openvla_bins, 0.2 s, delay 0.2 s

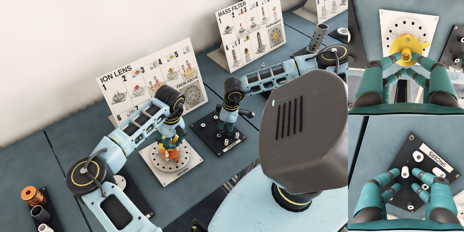R 216 48 1069, 4 63 77, -34 73 -59, 23, tips 18 -20 131, 19 20 131, -19 20 131, -19 -20 131. L -7 92 915, 2 64 77, 76 -51 40, 16, tips 19 16 131, 19 -16 131, -19 -5 127, -19 7 127. Base. Camera 892, -4 -63 -77

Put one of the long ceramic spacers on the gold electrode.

128 128 128 128 128 128 53 128 128 128 128 128 128 128 128 128 128 128 128 128 129 128 128 128 128 4 128 128 128 128 128 128 128 128 128 128 128 128 128 128 128
